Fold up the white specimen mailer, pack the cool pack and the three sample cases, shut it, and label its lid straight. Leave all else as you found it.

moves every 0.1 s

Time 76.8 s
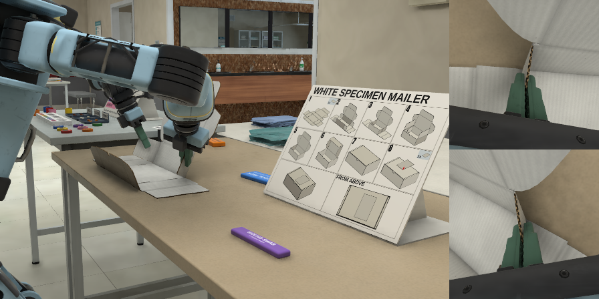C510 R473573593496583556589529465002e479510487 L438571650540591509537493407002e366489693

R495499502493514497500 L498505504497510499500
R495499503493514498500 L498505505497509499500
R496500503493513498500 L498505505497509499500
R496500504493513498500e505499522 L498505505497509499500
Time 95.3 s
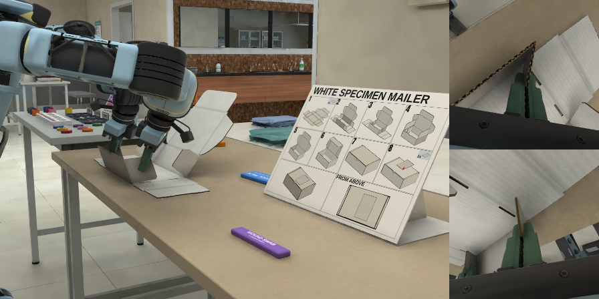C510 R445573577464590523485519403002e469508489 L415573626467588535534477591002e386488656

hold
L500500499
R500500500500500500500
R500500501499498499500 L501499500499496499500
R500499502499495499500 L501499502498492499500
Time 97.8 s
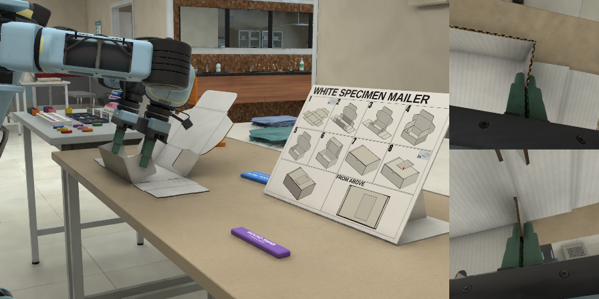C510 R444573584471595485549501413002e470505517 L415572634471595486453499588002e368491675

R497500504496485498500 L498500503497489499500
R496500504496485498500 L498500503497489499500
R496500504496485498500 L498501503497489499500e489499508
R496500504497485498500 L498501503498489498500
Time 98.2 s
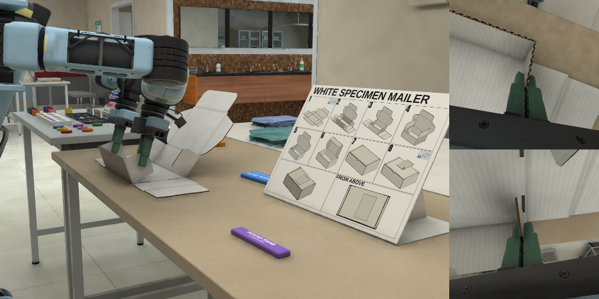C510 R443573585479594472567493426002e468504527 L414572636476594477439504579002e363491679

R496501504497485498500 L497500503498490498500
R496500504496485498500 L497500503498490499500
R496500503496485498500 L498501503497489499500
R496500503496485498500e493495517 L497501503497489498500
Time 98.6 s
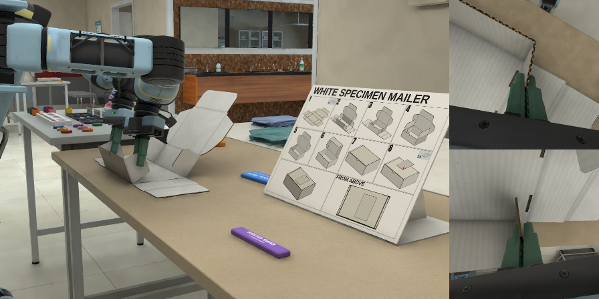C510 R441573587490592463582487444002e465503535 L413573637483594470427509568002e357492682

R496501503497485498500e493495517 L497501503498490498500
R495501503497485498500 L497501503498490499500
R494502502496485498500 L496502502497490499500
R495501502496485498500 L497501502497489499500
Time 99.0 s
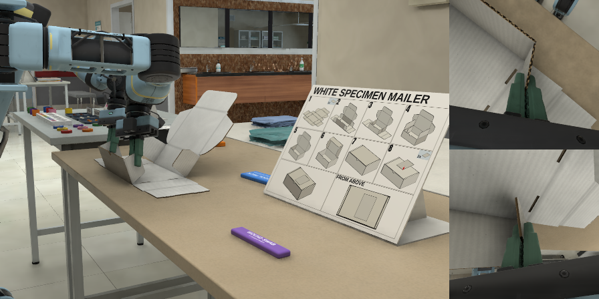C510 R439574588502590457592481465002e462502542 L411573638491593464418513555002e351492685

R495501501497485498500 L497501502498490499500
R496501501498488498500 L497501501498492499500
R497500501498492499500 L498501502499494499500
R498500500499495500500
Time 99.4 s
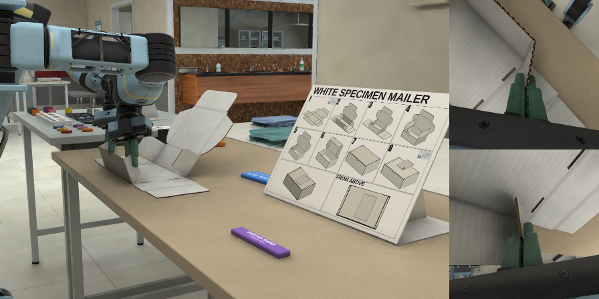C510 R437574589513588454596477483002e460502547 L410573639498592460412517544002e346493688

hold
L500500500
R501500500501501500500
R501499500502503501500
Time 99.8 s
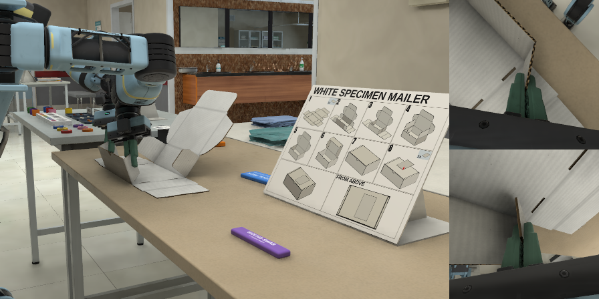C510 R437574589513588454596477484002e459502547 L410573639498592460412517544002e346493688

R502499500502506501500
R503499499503510502500
R504499498504514502500 L500501500501501500500
R505499498505515502500 L500500500
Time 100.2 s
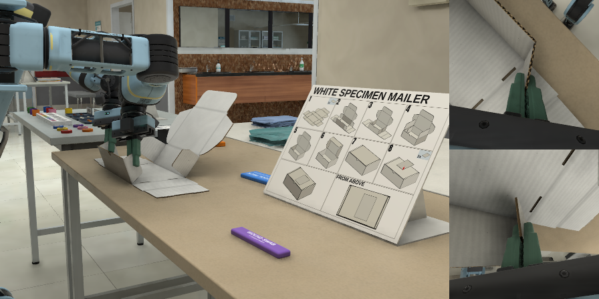C510 R439574588505590456593480468002e462502543 L410573639498592460412517544002e346493688

R505499498505514502500e507498485 L500500500501501500500
R505499498505514502500 L500500500501502500500
R505499498505515502500 L500500500
R504500497505515502500 L500500500
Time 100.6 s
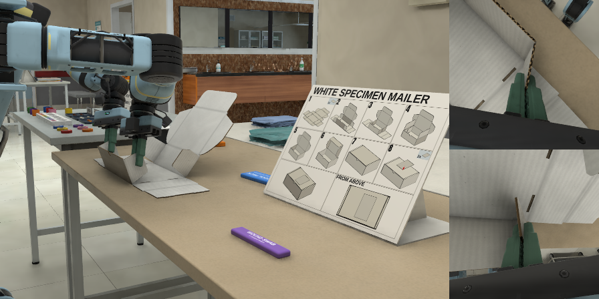C510 R441573587492593463583486446002e465502536 L410573638497592461413517546002e346493687

R504499497504514502500 L500499500501501500500
R504499497504514502500
R504499496505515502500 L501500500501502500500
R503500496505515502500 L501500499501503500500
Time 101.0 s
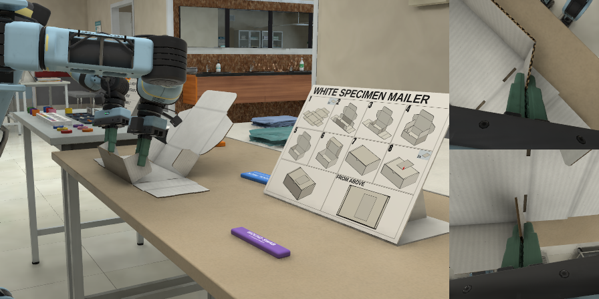C510 R442573586482594473569492428002e468504528 L410573638497592462414517548002e347493687

R503500495505515502500 L501500499501504501500
R503499495504514502500e505499479 L502499498502505501500
R503499495504514502500e504499479 L502499498502507501500
R503500495505515502500e503501478 L502499499503508501500
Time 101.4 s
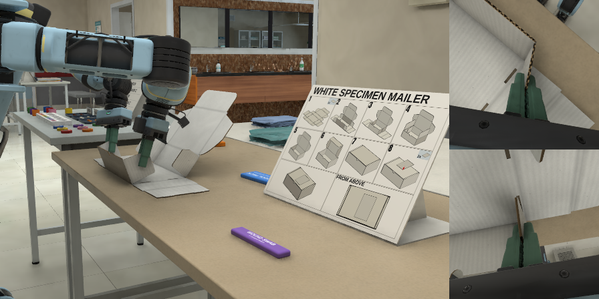C510 R444573584474595484551499414002e470504518 L411573638493593465418515555002e350492686

R503500495505515502500 L502499499503507501500
R502500495505515502500 L502500498502507501500
R501500495504514502500 L502500498502507501500
R501500496504511501500 L501500498502506501500
